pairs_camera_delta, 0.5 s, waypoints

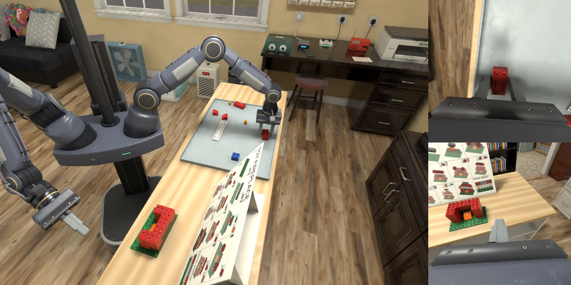R -372 253 676, 74 67 4, -49 58 -66, 0. L 253 -47 1167, 0 75 66, -99 -11 12, 41. Base. Camera 765, 0 -75 -66

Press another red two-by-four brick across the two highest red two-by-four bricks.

R: position x=+0 y=+0 z=+0 grip=+1 | L: position x=+0 y=-4 z=-3 rotation rx=+0.0 ry=+0.1 rz=-0.1 grip=-40 | base forward=+0 left=+0 turn_left=+0.0
